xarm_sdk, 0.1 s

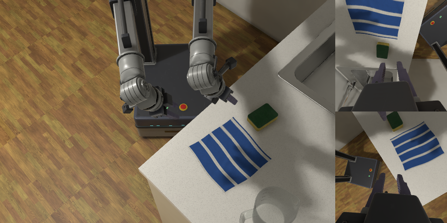R 735 61 1128, -27 37 -89, 96 12 -24, 27. L 692 232 1127, -27 37 -89, -67 -74 -10, 27. Camera 1328 132 2144, -50 -8 -86, -3 100 -8
right.set_servo_cartesian([734.8, 60.7, 1127.7, -164.7, -23.1, 90.9])
right.set_gripper_position(291)
left.set_servo_cartesian([692.1, 231.9, 1127.5, -173.3, 26.6, -39.1])
left.set_gripper_position(283)

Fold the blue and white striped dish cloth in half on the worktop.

right.set_servo_cartesian([744.2, 75.4, 1134.1, -168.2, -28.2, 101.4])
left.set_servo_cartesian([682.0, 238.8, 1133.9, -175.1, 29.9, -43.9])
